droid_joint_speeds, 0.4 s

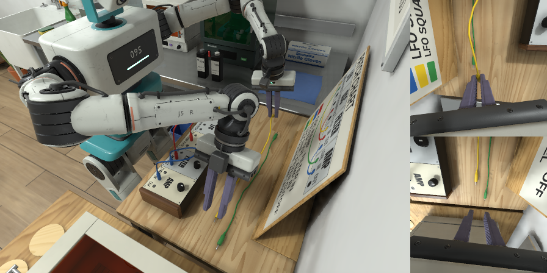R joints 110 25 -112 77 97 -98 -39, 536 -246 137, -2 -38 -93, 100 -6 1, 28. L joints 109 33 -113 90 96 -81 -26, 534 212 91, 11 14 -98, -98 -17 -13, 10. Torso joints 358. Base. Camera 684 -511 657, -38 62 -69, 87 49 -4

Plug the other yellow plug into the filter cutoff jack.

[-0.07, -0.19, -0.08, -0.11, -0.02, -0.01, 0.07, 0.78, -0.03, 0.32, 0.14, 0.20, 0.07, 0.29, 0.12, 1.00, 0.012, 0.000, 0.000, 0.000]
